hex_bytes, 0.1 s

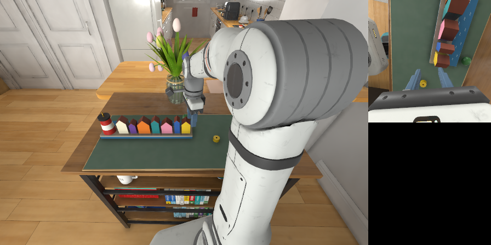R 32 427 492, -1 100 0, -26 0 97, 44. Base. Head -15 42. Camera 553, 0 67 74, 100 0 0

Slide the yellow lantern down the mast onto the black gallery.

6F17A086E800800800995800800800800800
